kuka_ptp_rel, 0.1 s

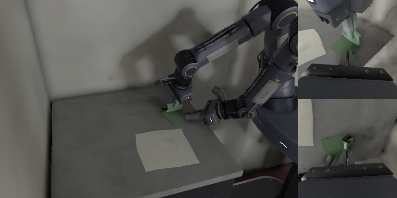R joints -48 57 -58 89 6 58 -7, 506 -195 936, -2 -34 -94, 16 -93 34, 4. L joints -37 57 -2 117 4 -45 -18, 465 -146 902, 66 -59 -46, -67 -75 0, 4. Torso joints 512. Camera 855 583 1506, -25 -80 -55, -96 29 1

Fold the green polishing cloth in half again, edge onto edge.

R: PTP_REL {A1 0.11, A2 0.21, A3 0.37, A4 -0.18, A5 0.54, A6 -0.02, A7 0.54}
R: GRIP(0.0)
L: PTP_REL {A1 -0.23, A2 0.15, A3 0.03, A4 -0.33, A5 0.30, A6 0.17, A7 -0.08}
L: GRIP(7.2)
